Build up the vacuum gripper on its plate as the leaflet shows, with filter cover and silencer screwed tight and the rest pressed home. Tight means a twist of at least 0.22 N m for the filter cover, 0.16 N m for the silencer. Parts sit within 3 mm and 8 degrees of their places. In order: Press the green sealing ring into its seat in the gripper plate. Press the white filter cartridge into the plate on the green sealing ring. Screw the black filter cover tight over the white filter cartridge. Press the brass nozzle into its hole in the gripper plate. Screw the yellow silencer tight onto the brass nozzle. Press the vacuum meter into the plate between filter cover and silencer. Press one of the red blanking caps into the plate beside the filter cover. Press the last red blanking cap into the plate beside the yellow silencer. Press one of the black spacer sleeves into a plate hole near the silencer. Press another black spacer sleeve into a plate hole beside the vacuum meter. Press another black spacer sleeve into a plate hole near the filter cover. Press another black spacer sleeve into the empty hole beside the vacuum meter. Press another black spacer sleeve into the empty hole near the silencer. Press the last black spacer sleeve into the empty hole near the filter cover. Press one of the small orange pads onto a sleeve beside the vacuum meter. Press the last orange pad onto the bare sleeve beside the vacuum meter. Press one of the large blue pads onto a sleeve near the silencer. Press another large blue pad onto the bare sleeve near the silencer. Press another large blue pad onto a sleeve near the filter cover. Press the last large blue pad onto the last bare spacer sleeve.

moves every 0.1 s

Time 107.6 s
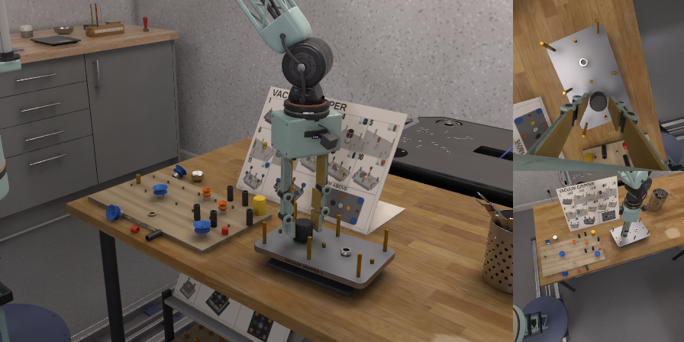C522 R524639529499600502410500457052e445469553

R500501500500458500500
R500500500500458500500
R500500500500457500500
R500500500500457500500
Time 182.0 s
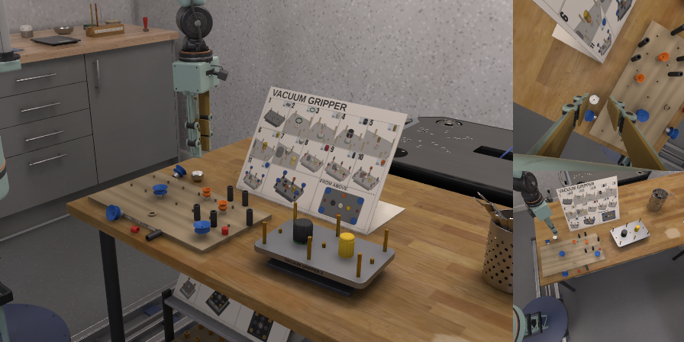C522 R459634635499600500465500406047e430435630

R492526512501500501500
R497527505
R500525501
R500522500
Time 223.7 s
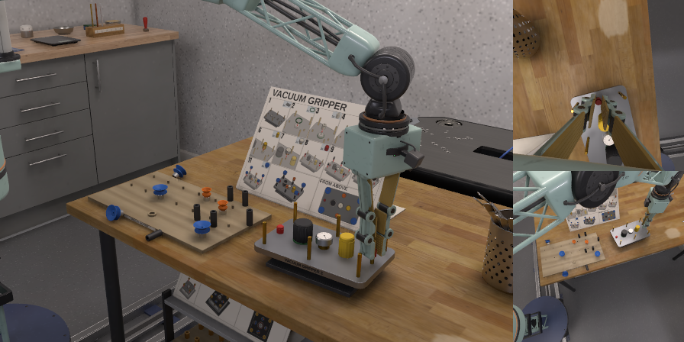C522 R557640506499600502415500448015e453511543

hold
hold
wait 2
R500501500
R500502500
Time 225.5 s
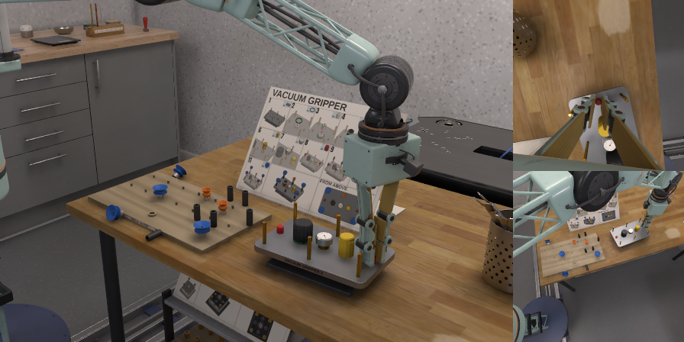C522 R557644506499600502415500448015e454514543

R501502500
R500502500
R500503500
hold
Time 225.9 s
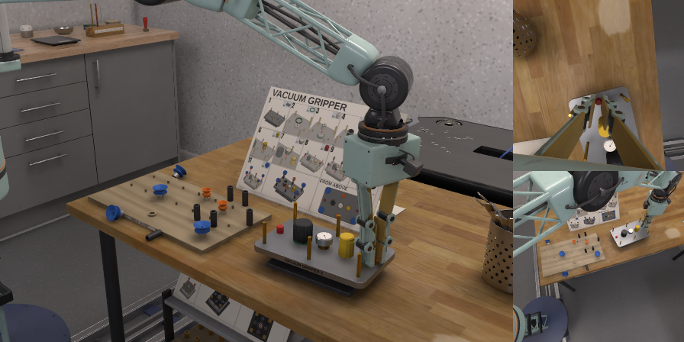C522 R557644506499600502415500448015e454514543

hold
R500501500
R500500500
R500499500
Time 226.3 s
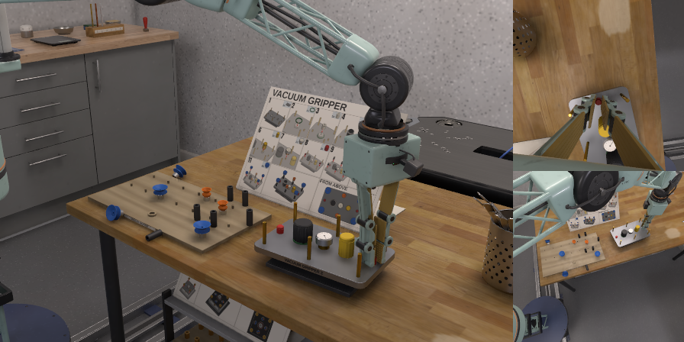C522 R557644506499600502415500448015e454514543

R500498500
hold
hold
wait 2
R500501500
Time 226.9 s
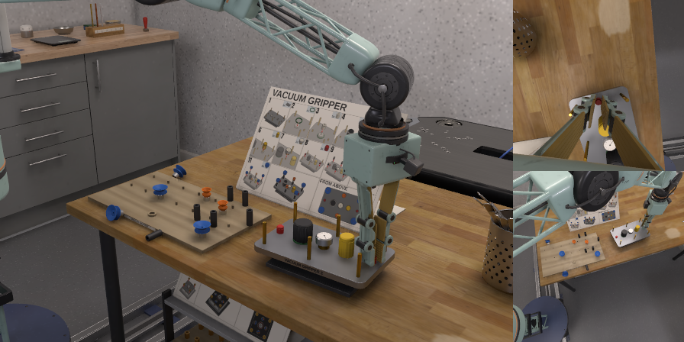C522 R557643506499600502415500448015e454514543

R500502500
R500503500
R500503500
R500503500
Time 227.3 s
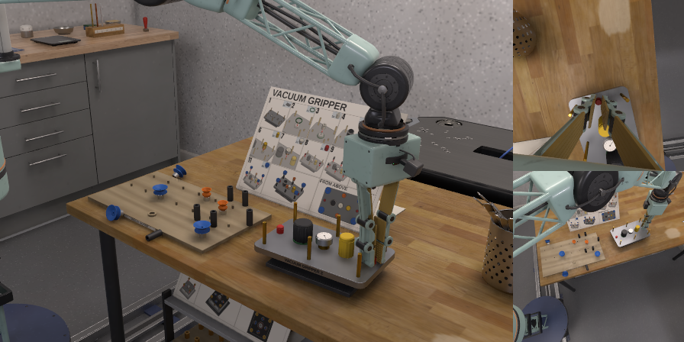C522 R557644506499600502415500448015e454514543

R500504500
R500505500
R500506500
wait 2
R500504500
R500501500
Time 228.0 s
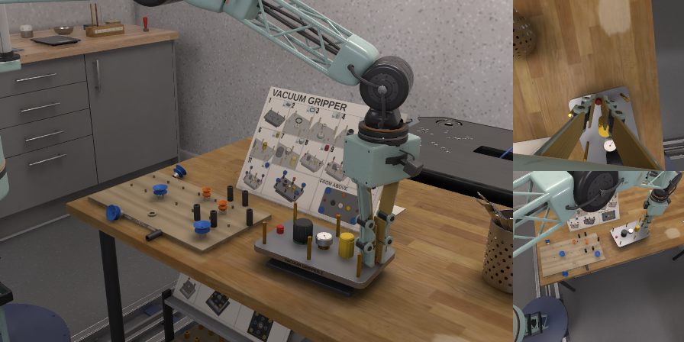C522 R557644506499600502415500448015e454515543

R500500500
R500498500
hold
hold
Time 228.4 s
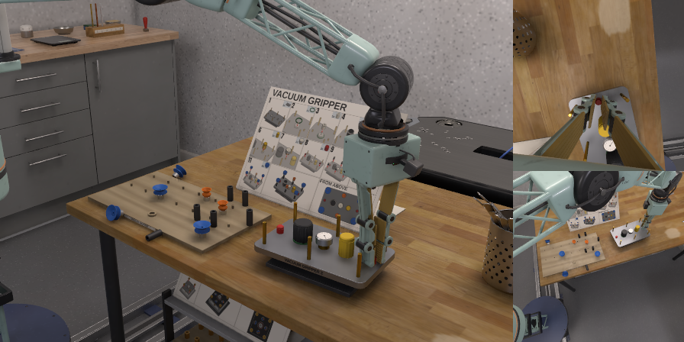C522 R557644506499600502415500448015e454514543

R500499500
R500500500500500500515
R500500500500500500511
hold
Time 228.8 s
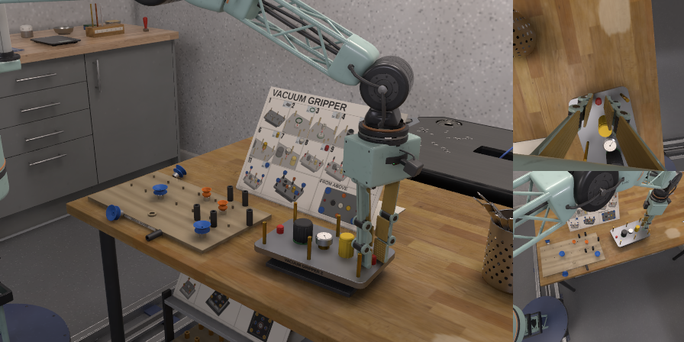C522 R557644506499600502415500448030e454514543

hold
hold
R500499500
R500496500
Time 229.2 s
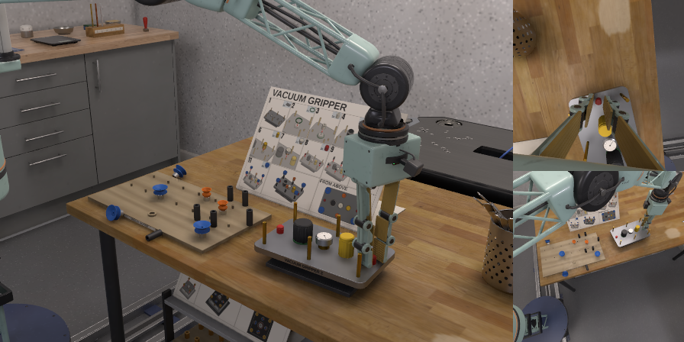C522 R557644506499600502415500448026e454514543

R500492500
R500489500
R500489500
R500490500
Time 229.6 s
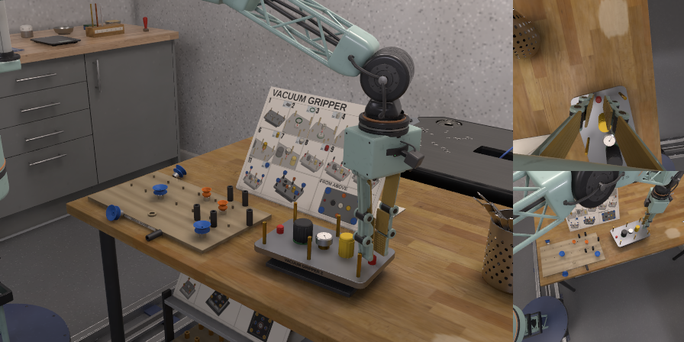C522 R557640506499600502415500448026e453511543

hold
hold
hold
hold
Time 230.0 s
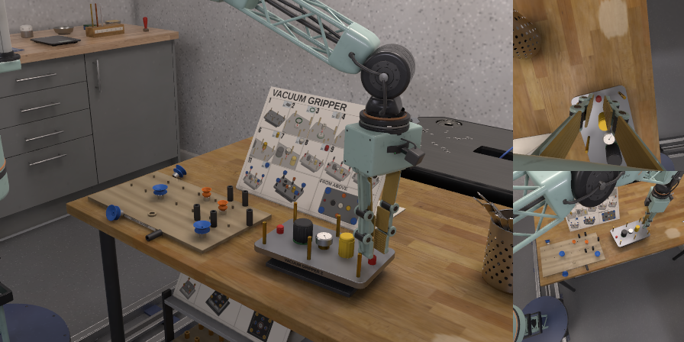C522 R557639506499600502415500448026e453510543

R500494500
R499489500
R497481503
R493477506
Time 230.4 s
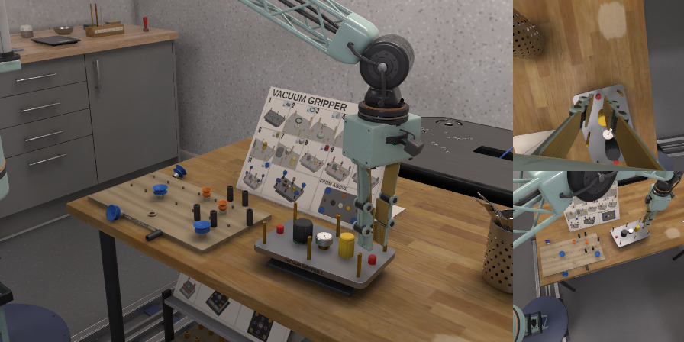C522 R556633507499600502415501448026e453506543

R486475514
R477478522
R469485530
R464491535
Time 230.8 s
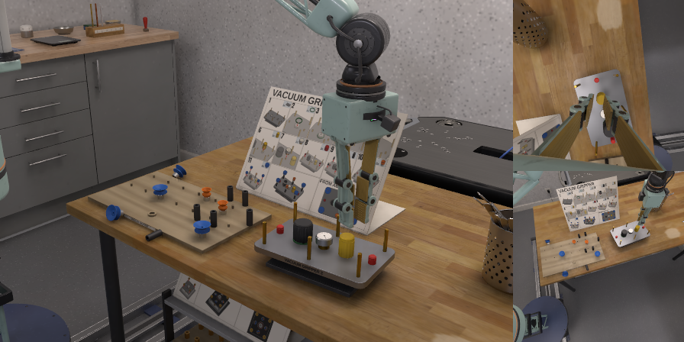C522 R548626514500600502415501448026e449483548

R462496538
R462498538
R462500537
R463500537
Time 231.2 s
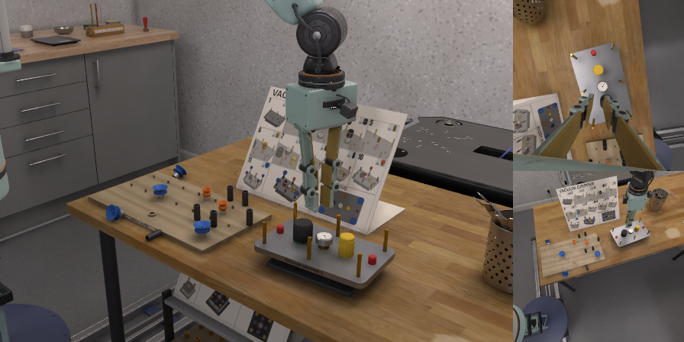C522 R532625529501600501415502448026e444463556

R463500538
R463499538
R462499539
R462500538
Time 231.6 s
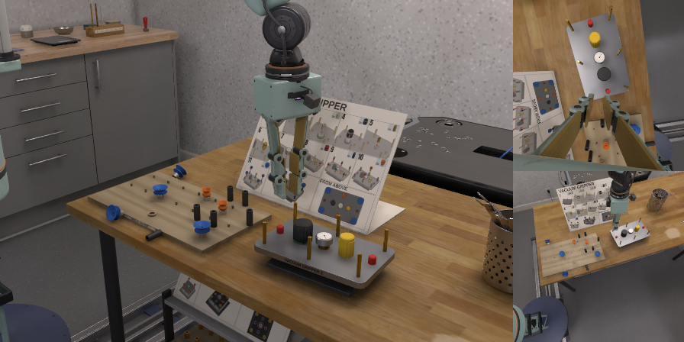C522 R514625547501600501415502448026e439450564

R463503537
R465506535
R468512531
R472518528
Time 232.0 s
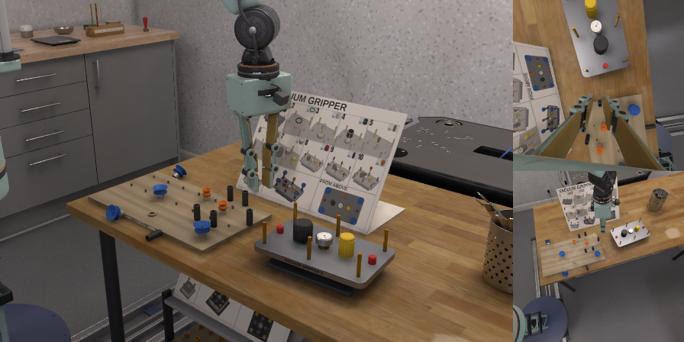C522 R499628561500600501415501448026e436443572

R480523520
R488526513
R494527506
R497527502
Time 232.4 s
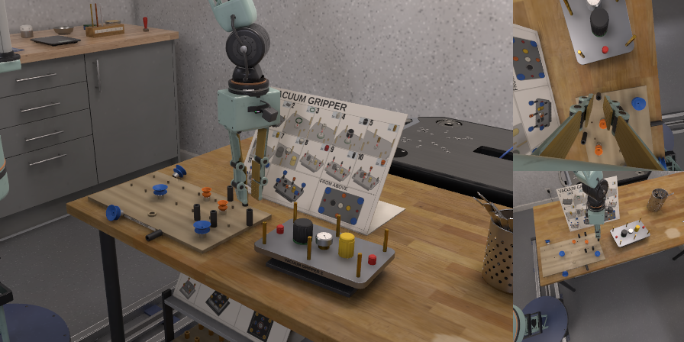C522 R494639566499600502415500448026e440448575

R500523500
R500520500
R500515500
R499512500
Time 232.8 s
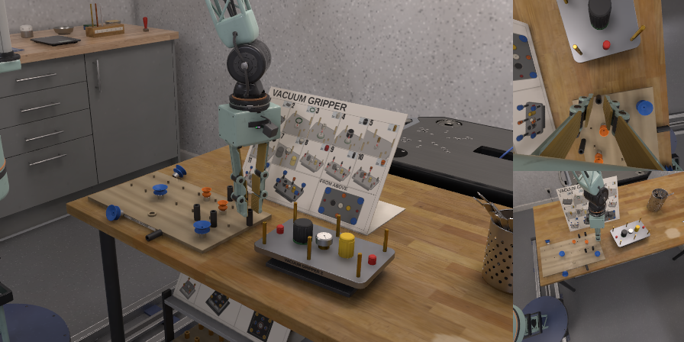C522 R495647565498600502415500448026e444455574

R499509499
R500506499
hold
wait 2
R500500500500500500481
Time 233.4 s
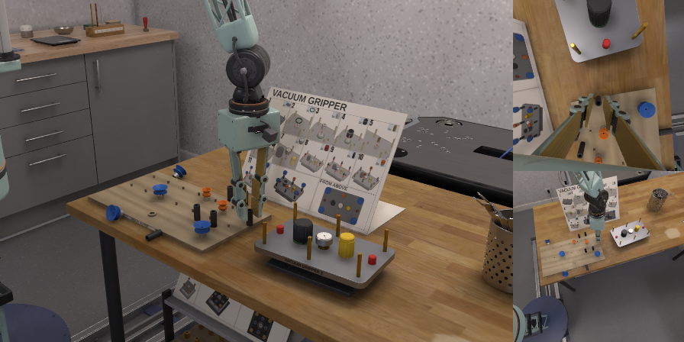C522 R495649565499600502415500448026e445457573

hold
hold
hold
hold
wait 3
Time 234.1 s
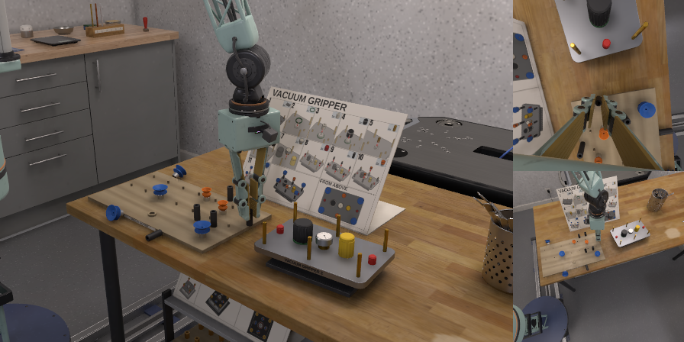C522 R495649565499600502415500448015e445457573

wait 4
R500498500
R500496500
R500492500
R500488500
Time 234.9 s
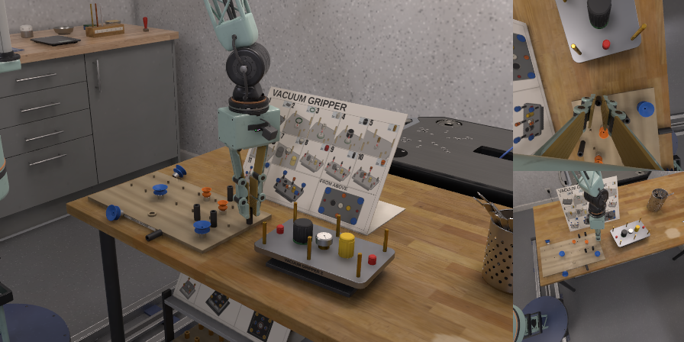C522 R495647565499600502415500448015e444456574

R500481500
R500476500
R503471498
R506469496
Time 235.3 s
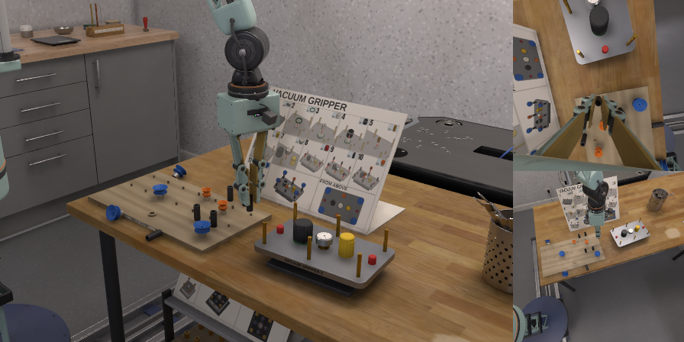C522 R495639565500600502415501448015e440448574

R513466491
R519464487500501501500
R525465483
R529469481
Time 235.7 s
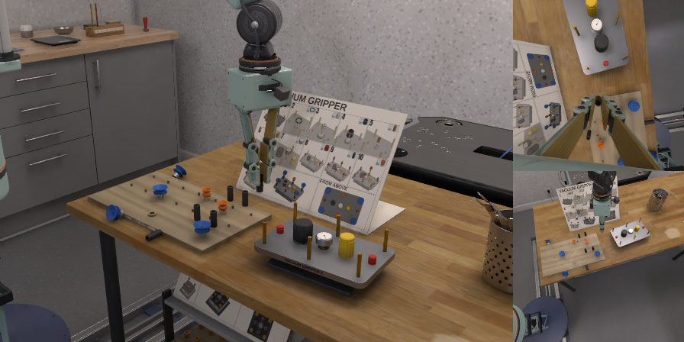C522 R502623560499600502414500448015e435441572

R533477478
R537486475
R540494472500501499500
R542499472
